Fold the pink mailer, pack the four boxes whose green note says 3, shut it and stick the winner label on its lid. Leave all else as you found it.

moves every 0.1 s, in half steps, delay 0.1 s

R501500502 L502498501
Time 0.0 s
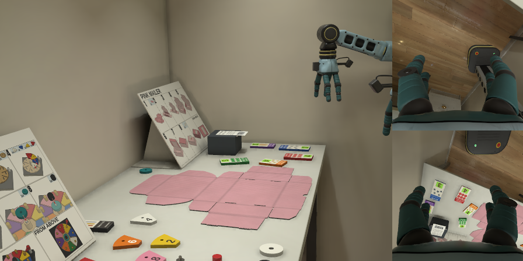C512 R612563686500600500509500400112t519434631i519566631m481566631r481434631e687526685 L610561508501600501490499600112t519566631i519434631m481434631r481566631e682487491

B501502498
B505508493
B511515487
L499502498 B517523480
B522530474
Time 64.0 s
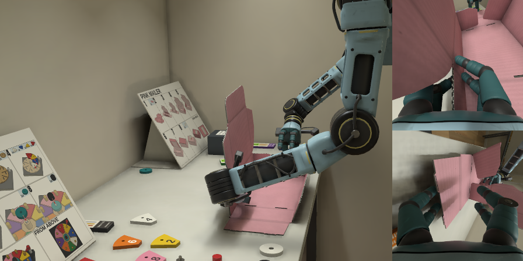C512 R566604634472554421481416449069t519458631i519542631m481542631r481458631e636523657 L518605558520534592592526470000t519502628i519489630m481501629r481514630e575554492

R496488484 L503508505490500505500
R499482489499500502500 L503508505488500505500
R497464489495500503500 L503506503493500504500
R494446484491500504500 L503506503495500503500
R492434479489500503500 L502506501t499484491m501529476r501464476
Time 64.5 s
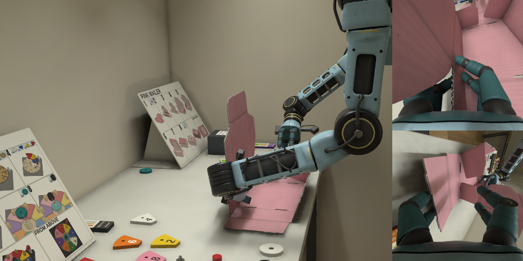C512 R565600631471553420482415450069t519457631i519542631m481542631r481457631e637522658 L519606559519542589591526468000t519502628i519489630m481501629r481514630e577554492

R489428472486500504500
R487428465484500506500 L502506501499500502500
R483432458481500509500
R484438449476500510500e503494503
R481444444472498511500t500501501r500501501
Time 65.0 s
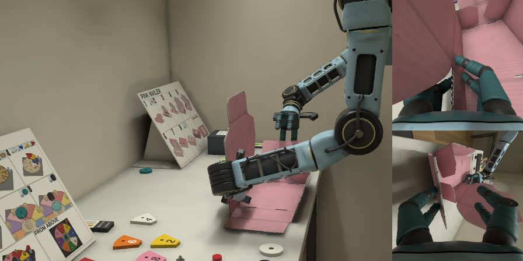C512 R562584624469543415486410459070t519457631i519542631m481542631r481457631e641517660 L519606559519542589591526468000t519502628i519489630m481501629r481514630e577554492

R480454440466498511500t500502501
R479464438461500514500
R481476442461500514500r500502500e490552470
R485486452465500513500e494556465
R491492466476500510500r500501499e497546468
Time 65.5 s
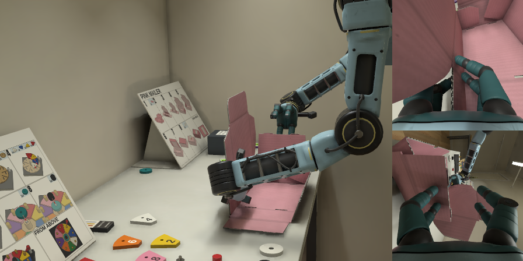C512 R558575611467517407494401484069t519458632i519542631m481542631r481457631e639522657 L519606559519542589591526468000t519502628i519489630m481501629r481514630e577554492

R495496480486500506500t500501499e500530477
R499500489493502502500r500499500
hold
hold
Rt500499500
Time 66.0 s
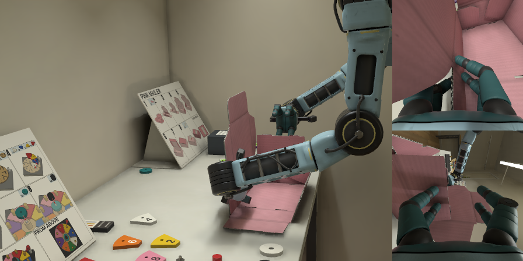C512 R557575608466507406497400493067t519459631i519542631m481542631r481458631e639529653 L519606559519542589591526468000t519502628i519489630m481501629r481514630e577554492

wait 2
R499498498e507518483
Re514536467
Re519548449
Re517552442
R501500498500500500500e511554434 Lt498485491i501536474m501529476r501464475
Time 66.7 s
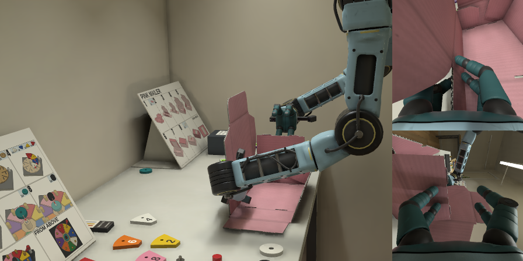C512 R557575608466507406497400493068t519458631i519542631m481542631r481457631e641533648 L519606559519542589591526468000t519502628i519489630m481501629r481514630e577554492

Re506556429
Re498556422
Re491552418
Re488538434
hold
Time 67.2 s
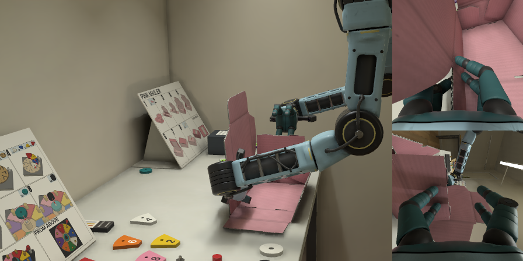C512 R557575608466507406498400493068t519458631i519542631m481542631r481457631e643545633 L519606559519542589591526468000t519502628i519489630m481500629r481514630e577554492

hold
R501500498
hold
hold
R508512500496500501500
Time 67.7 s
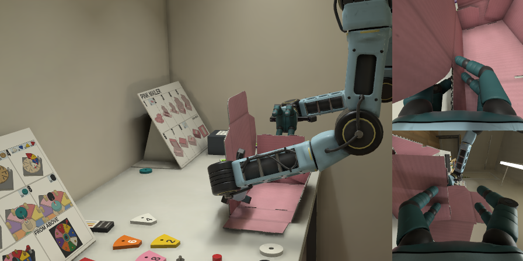C512 R557575608466507406497400493068t519458631i519542631m481542631r481457631e642547628 L519606559519542589591526468000t519502628i519489630m481500629r481514630e577554492

R516526503491500504500
R527546502489500503500
R532560499491500504500
R531564494499498502500
R526558491509498498500
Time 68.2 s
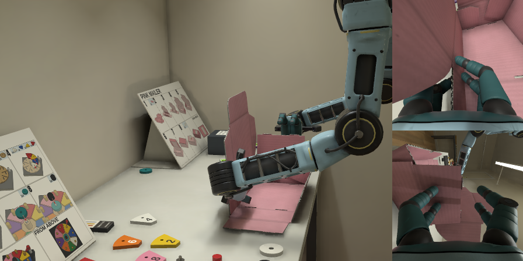C512 R562583608466501406500400499068t519458631i519542631m481542631r481457631e640548627 L519606559519542589591526468000t519502628i519489630m481500629r481514630e577554492

R520542487521498492500
R519528485531500486500r500498500
R515516484537500486500
R513512485539500486500
R510510486536502485500r500499500
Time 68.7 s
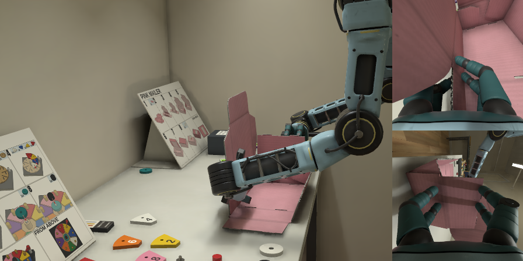C512 R566591606467520408493402481072t519458631i519546631m481544631r481458631e645547627 L519606559519542589591526468000t519502628i519489630m481500629r481514630e577554492

R512512487528502481500t500498500i500497501m500500501r500497500
R516512488511506476500i500494501m500498500
R519514491496508470500t500498500m500496500
R519514491487512467500i500492501m500492501 Lt499485492i501536474m501530475r501464476
R517512492480512467500
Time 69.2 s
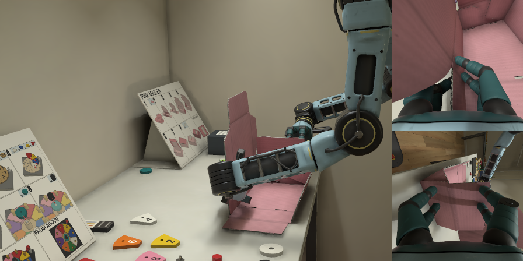C512 R569594604469536412475408471073t519456631i519545631m481546631r481456631e652545628 L519606559519542589591526468000t519502628i519489630m481500629r481514630e577554492

R517510492480512467500i500497500
R517512492480514467500i500499500
R517512492484516470500i500502500m500498500
R517512492487522473500
R515510492495528482500
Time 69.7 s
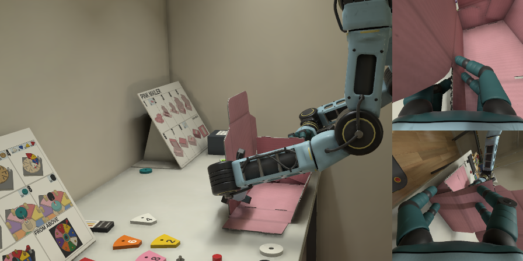C512 R573596603467531411451413488071t519456631i519543631m481543632r481456631e654545626 L519606559519542589591526468000t519502628i519489630m481500629r481514630e577554492

R513510491502534486500i500501499m500501499
R511510491507538492500m500502500
R509508490509540492500m500502500
R507506490509542492500i500499500
R505502491509542492500
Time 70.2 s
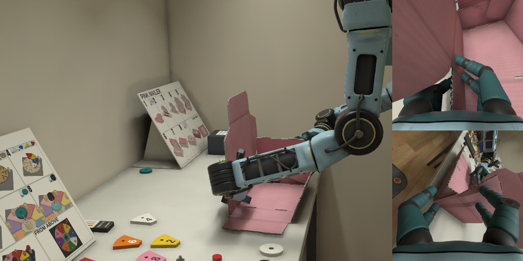C512 R575599601448536423442419501074t519456631i519546630m481544631r481456631e665543620 L519606559519542589591526468000t519502628i519489630m481500629r481514630e577554492

R502502492507542492500i500498501
R502502492507540492500
R500500492507540492500
R498498491510536493500i500497501
R492496491516526501500
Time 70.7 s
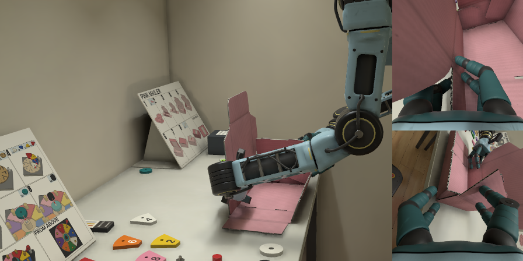C512 R576599601430544444439422516074t519456631i519546631m481544631r481456631e675538609 L519606559519542589591526468000t519502628i519489630m481500629r481514630e577554492

R484492491524514509500
R480492490529500515500
R478490489532492520500
R480492490534486520500i500499500
R478492489534484520500
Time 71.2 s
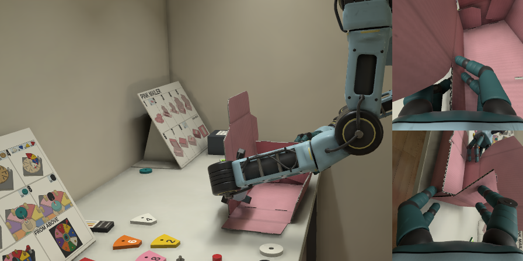C512 R573597600423546456447415504072t519455631i519544632m481544631r481456631e679536602 L519606559519542589591526468000t519502628i519489630m481500629r481514630e577554492

R480494490529482515500
R479496492524480505500
R479500492516480488500i500501500
R478504491511480476500
R479506494508480467500t499502501
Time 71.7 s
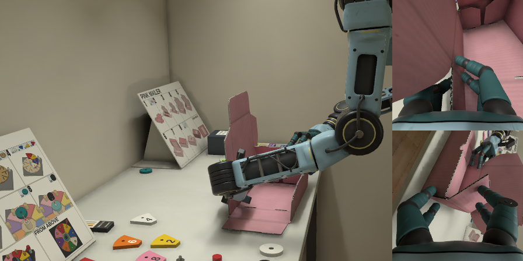C512 R569596598428552454451415482074t519454631i519544631m481544631r481456631e677537604 L519606559519542589591526468000t519502628i519489630m481500629r481514630e577554492

R480508496507480462500i500499500m500499500r500501500
R482508497511482464500t500507500i500491500m500491500r500509500
R485508496516484467500i500490500r500510500
R488508492524488474500t500507500m500492500
R492506491533490478500t500509500i500489499m500492499r500509499
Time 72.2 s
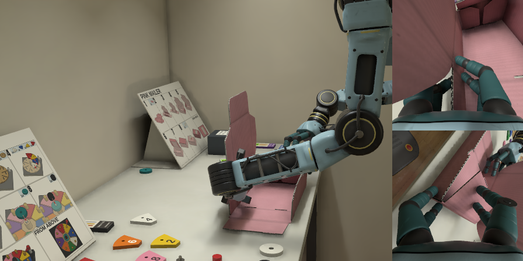C512 R566598596449571451434431469066t519458631i519540631m481538631r481462631e669542614 L519606559519542589591526468000t519502628i519489630m481500629r481514630e577554492

R495506490539490482500
R495506488539490482500t500508499m500493499r500508499
R493508488537492482500t500507499m500493499r500508499
R493508490535494481500t500505500i500499500m500496500r500504500
R494506492523496484500t500502500m500499500r500502500
